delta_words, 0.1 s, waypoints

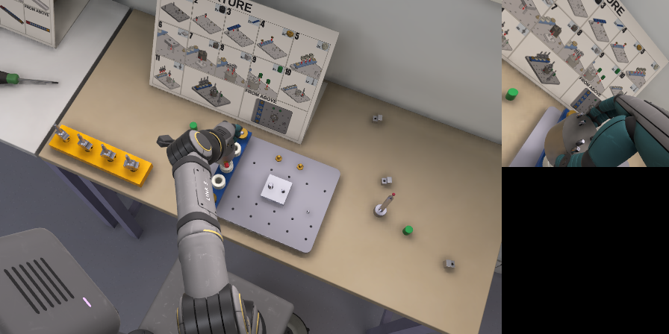R -55 998 450, -1 100 0, 57 1 82, 51, tips 19 8 104, 17 73 105, 3 70 105. Base. Camera 1126, 1 93 38, 100 -1 0

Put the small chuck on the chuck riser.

R right 30 near 15 cw 12 tipright 1 close 14t499521496i500491500m501484496 B500500500
